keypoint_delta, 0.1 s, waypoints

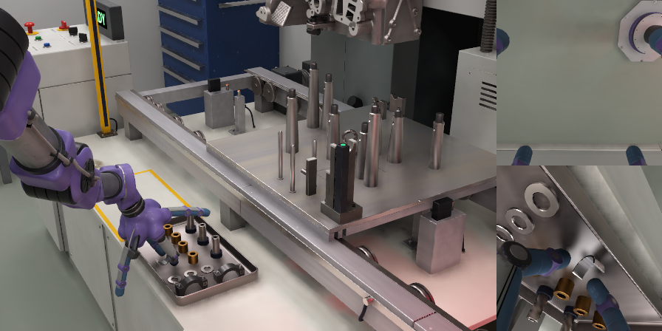R -226 864 1393, 32 90 30, -63 -3 78, 35, tips 0 -28 179, 146 0 157, 0 27 179, -146 0 157. L -848 289 1259, 0 100 0, 96 0 -26, 195, tips 0 110 179, 110 0 179, 0 -110 179, -110 0 179. Camera 888, -1 41 91, 100 2 0

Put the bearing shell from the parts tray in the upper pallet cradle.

R500500500494500507506501493t500504500i499500501m500495500r501500501 L500500500
